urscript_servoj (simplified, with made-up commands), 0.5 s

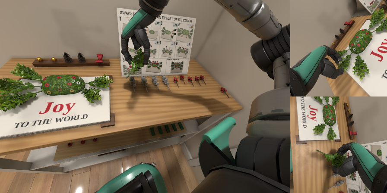R joints 132 62 -90 115 102 -88 20, 465 -197 980, -23 -21 -95, 80 52 -31, 45, tips 15 22 124, 24 80 125, 6 82 125, -10 42 56, -22 41 52. L joints 113 68 -87 101 100 -58 -8, 593 234 921, 7 -5 -100, -76 65 -8, 22, tips 15 -28 124, 24 -65 126, 6 -65 125, -10 -40 66, -22 -39 60. Torso joints 131. Base. Head -30 36. Camera 195 -44 1158, 51 -40 -76, -48 -87 14
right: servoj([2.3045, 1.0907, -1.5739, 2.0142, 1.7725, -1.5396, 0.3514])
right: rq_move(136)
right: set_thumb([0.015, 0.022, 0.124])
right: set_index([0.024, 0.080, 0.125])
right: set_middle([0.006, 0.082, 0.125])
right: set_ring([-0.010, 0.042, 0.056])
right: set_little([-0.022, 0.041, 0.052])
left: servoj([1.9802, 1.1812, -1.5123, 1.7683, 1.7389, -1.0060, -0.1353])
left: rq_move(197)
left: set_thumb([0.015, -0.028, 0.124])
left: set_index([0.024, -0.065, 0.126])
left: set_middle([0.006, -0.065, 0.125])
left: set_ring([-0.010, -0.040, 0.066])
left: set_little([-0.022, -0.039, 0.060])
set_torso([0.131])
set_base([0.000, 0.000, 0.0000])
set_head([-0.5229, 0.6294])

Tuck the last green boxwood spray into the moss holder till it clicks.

right: servoj([2.2189, 0.6330, -1.6693, 1.5613, 1.6844, -1.5519, 0.6018])
right: rq_move(175)
right: set_thumb([0.016, 0.038, 0.121])
right: set_index([0.023, 0.072, 0.124])
right: set_middle([0.006, 0.074, 0.124])
right: set_ring([-0.011, 0.042, 0.056])
right: set_little([-0.021, 0.041, 0.052])
left: servoj([1.9753, 1.1793, -1.5149, 1.7651, 1.7392, -1.0013, -0.1377])
left: rq_move(195)
left: set_index([0.024, -0.066, 0.125])
left: set_little([-0.021, -0.039, 0.060])
set_torso([0.132])
set_base([0.000, 0.000, -0.0004])
set_head([-0.5214, 0.6290])
